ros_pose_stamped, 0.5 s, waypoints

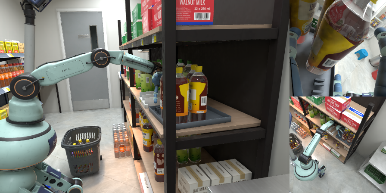R 617 -135 1017, -14 -94 -30, -99 15 0, 142, tips 0 -82 147, 71 41 147, -71 41 147. Base. Camera 292 -1009 1204, 24 94 -24, 97 -26 -4
pose: {position: {x: 0.6168, y: -0.1351, z: 1.0173}, orientation: {x: 0.528, y: -0.611, z: 0.384, w: 0.448}}
gripper: {position: 0.1421}
thumb: {thumb_x: 0.0000, thumb_y: -0.0821, thumb_z: 0.1467}
index: {index_x: 0.0710, index_y: 0.0409, index_z: 0.1466}
middle: {middle_x: -0.0713, middle_y: 0.0413, middle_z: 0.1469}
base: {forward: 0.0000, left: 0.0000, turn_left: 0.000}

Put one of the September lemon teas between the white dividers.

pose: {position: {x: 0.6121, y: -0.1666, z: 1.0176}, orientation: {x: 0.528, y: -0.611, z: 0.384, w: 0.447}}
thumb: {thumb_x: 0.0000, thumb_y: -0.0828, thumb_z: 0.1468}
middle: {middle_x: -0.0712, middle_y: 0.0413, middle_z: 0.1469}
base: {forward: 0.0001, left: -0.0001, turn_left: 0.000}
